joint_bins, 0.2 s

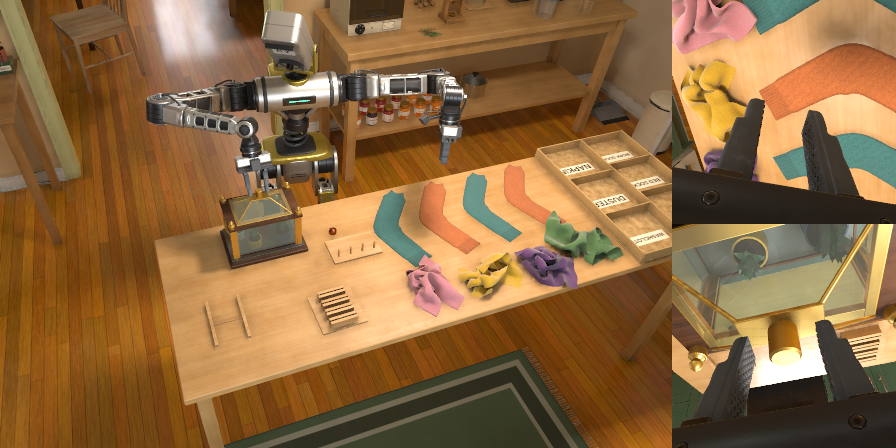R joints 116 57 -107 129 -97 74 65, 415 -184 241, 40 7 -91, -15 99 1, 46. L joints 115 78 -92 94 97 -94 -87, 445 429 318, 29 -9 -95, -92 24 -30, 30. Torso joints 481. Base. Camera 1832 -247 1449, -70 16 -69, 20 98 3

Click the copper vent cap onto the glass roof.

135 123 137 122 144 136 124 107 128 128 128 128 128 128 128 69 128 128 128 128
